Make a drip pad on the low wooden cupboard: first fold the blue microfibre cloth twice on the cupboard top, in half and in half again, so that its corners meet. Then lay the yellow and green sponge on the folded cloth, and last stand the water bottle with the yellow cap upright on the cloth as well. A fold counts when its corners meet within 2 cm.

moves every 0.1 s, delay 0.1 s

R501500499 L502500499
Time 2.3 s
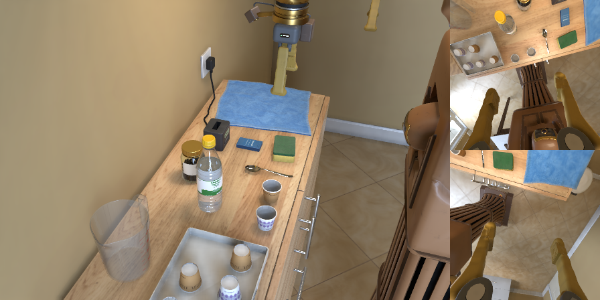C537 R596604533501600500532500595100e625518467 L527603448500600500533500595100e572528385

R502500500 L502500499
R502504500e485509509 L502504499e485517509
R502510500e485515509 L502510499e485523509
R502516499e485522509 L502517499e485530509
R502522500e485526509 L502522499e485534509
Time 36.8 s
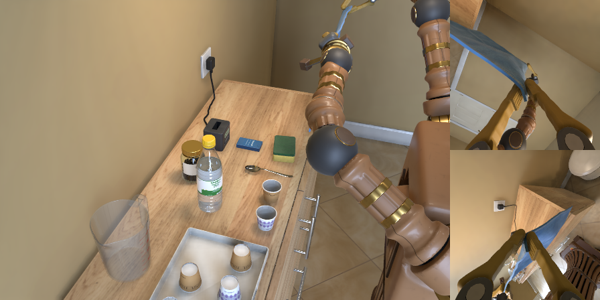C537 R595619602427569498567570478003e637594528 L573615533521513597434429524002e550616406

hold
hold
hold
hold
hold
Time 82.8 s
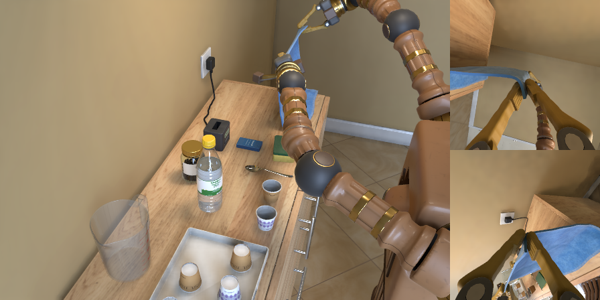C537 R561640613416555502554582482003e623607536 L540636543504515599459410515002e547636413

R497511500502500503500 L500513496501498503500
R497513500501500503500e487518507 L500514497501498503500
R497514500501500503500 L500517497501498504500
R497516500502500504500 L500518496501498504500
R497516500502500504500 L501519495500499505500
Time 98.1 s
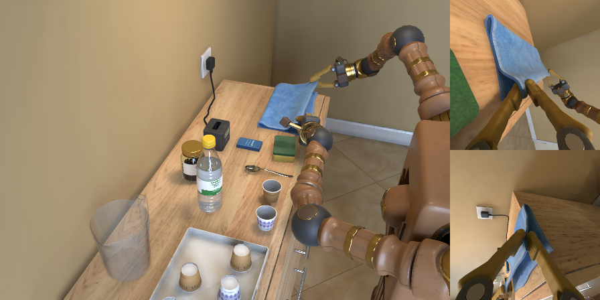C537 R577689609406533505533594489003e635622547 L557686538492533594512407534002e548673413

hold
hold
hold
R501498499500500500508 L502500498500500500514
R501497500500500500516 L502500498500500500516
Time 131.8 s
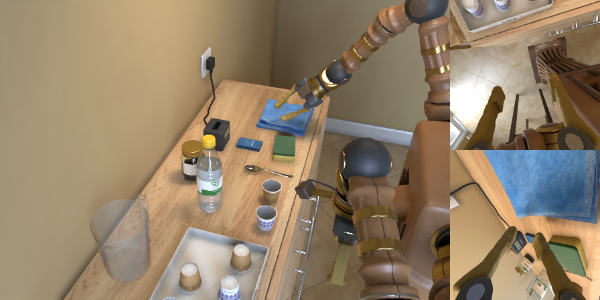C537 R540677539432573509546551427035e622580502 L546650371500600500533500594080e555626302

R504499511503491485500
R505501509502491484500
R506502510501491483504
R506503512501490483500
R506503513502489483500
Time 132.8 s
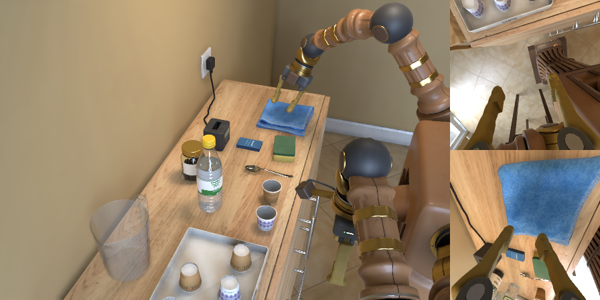C537 R543679550471596499583525450042e595590492 L546650371500600500533500594080e555626302

R506506512502490485500
R506507510502491488500
R505507508502493490505
R504508506502494492500
R503509505501495494500
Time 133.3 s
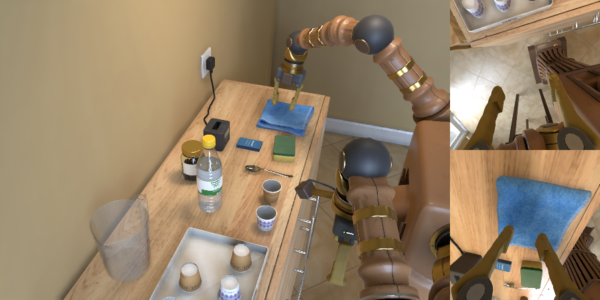C537 R545682555491600499592508462047e588597494 L546650371500600500533500594080e555626302

R503510503501496495497
R503512503501497496500
R503513502501498496500
R502514502501498497500
R502513501500498497500
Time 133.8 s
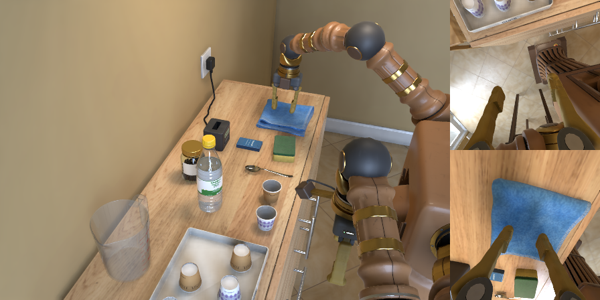C537 R546687557498600500594502467044e585601495 L546650371500600500533500594080e555626302

R502510501
R501506500
hold
hold
hold
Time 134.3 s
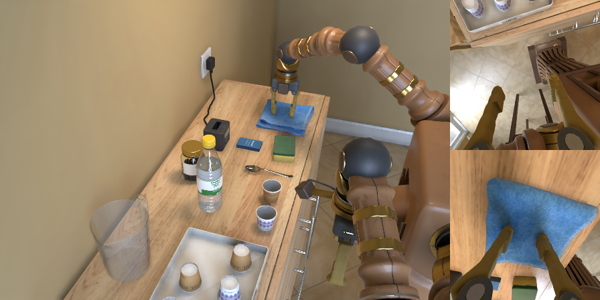C537 R546691557500600500595500468044e584603497 L546650371500600500533500594080e555626302

hold
R502499498
R501499497
R501499496
R501500496
R501500496
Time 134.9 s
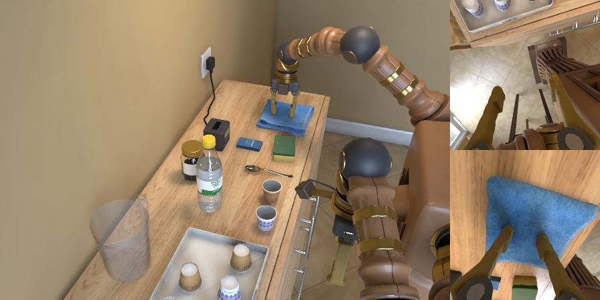C537 R546691556500600500595500468044e584603496 L546650371500600500533500594080e555626302

R501500496
R501500496
R501499496
R501499496
R501499496
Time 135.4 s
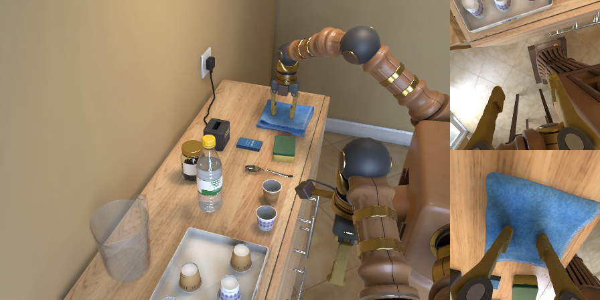C537 R545691555500600500595500468044e584602495 L546650371500600500533500594080e555626302

R501499497
hold
hold
R501499499
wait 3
L502499504501500500500
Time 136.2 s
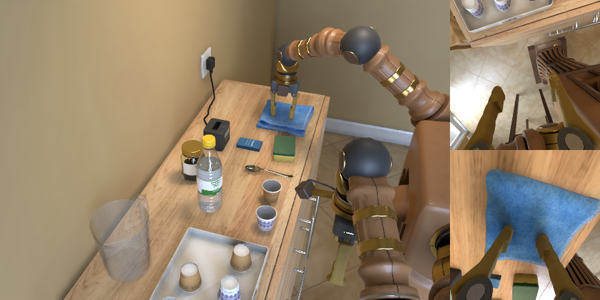C537 R545691554500600500595500468044e584602494 L546650371500600500533500594080e555626302

R502500499 L503499508502500500503
R502501500 L504499513503499500503
L505499516504499499493
R502501499 L505499519505499499500
L505499522506500499494
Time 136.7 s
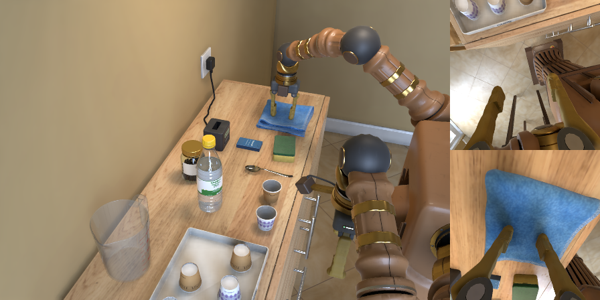C537 R545691555500600500595500468044e584602495 L547650377501600505532495595075e553624304

R503500499 L506499525507499499500
R503500499 L507499527508499499497
R504500499 L507499529509499499500
R506500498 L507499532509499499500
R507500497 L507500534509499499500
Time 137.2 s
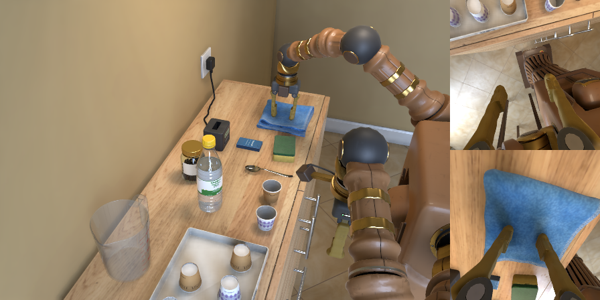C537 R546692554500600500595500468044e584602494 L549650388502599515530485594071e550621309

R508499497 L507500535510499499495
R510499497 L507499535510499498500
R511499497 L508498535511499498500
R512500496 L509498536511499498500
R512500496 L509498537511499499496
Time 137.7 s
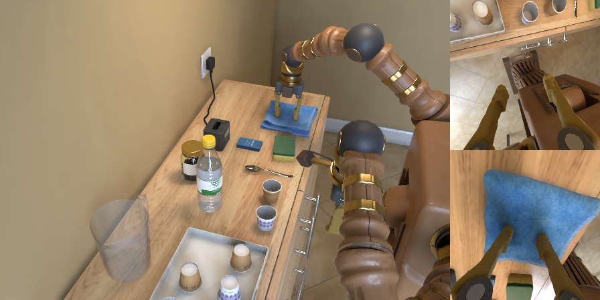C537 R550692553500600500595500468044e585600493 L552650404504596529528471591066e546619315

R512500495 L509498537510498499500
R513499495 L509498538510498499500
R514500495 L509498537511499498500e484503523
R514500495e493507499 L510499536511499498497e484505523
R514500495 L509499536511499498500
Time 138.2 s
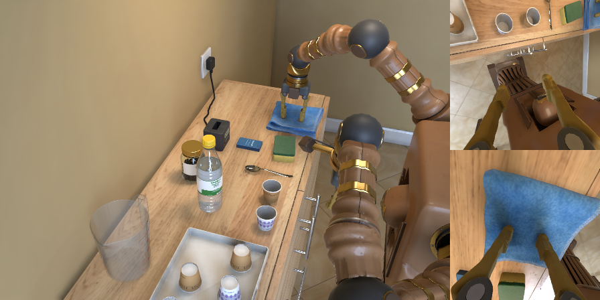C537 R555692551500600500595500468044e587597492 L555650421506589544525456586059e542616324

R515500496 L508500537511498499500
R515500496 L508503540511498499500
R515500495 L509505542512499499500
R514500495 L509507544513499498500
R512499496 L509507545513498498497
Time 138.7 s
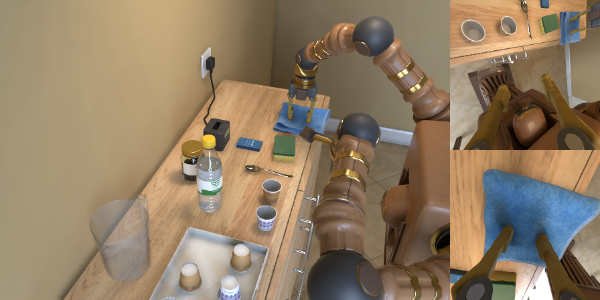C537 R561692549500600500595500468044e589594490 L558652439507581559522442578059e538615334

R511500496 L509508546513498498500
R511500496 L510509547514498498496
R511500497 L510510547514498498500
R510500497 L510511547515498498500
R509500498 L510512547514498498500
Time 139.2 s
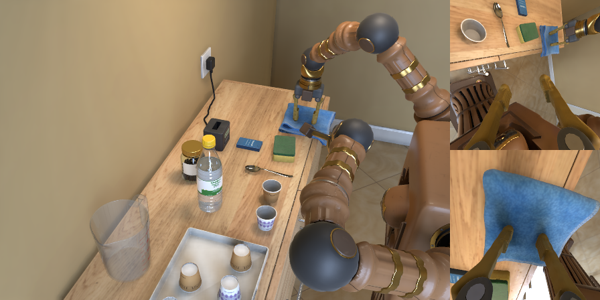C537 R564692548500600500595500468044e591593489 L561656457507569572518428567054e534616347

R507500498 L510514546514498498500e487522538
L510514545514498498500e486528538
L510514544513498498497e486535538
L510514543513498499500
L510514541512498499500
